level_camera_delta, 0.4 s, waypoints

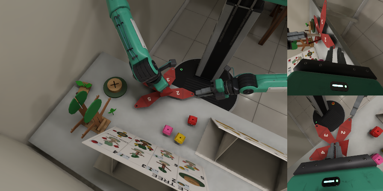R 99 781 457, 43 87 25, 51 0 -86, 5. L 272 852 442, -82 58 7, 57 82 -5, 15. Base. Camera 888, 1 89 45, 100 -1 0

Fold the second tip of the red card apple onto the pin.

R499500500500500500496 L469509502500501499500 B500500500
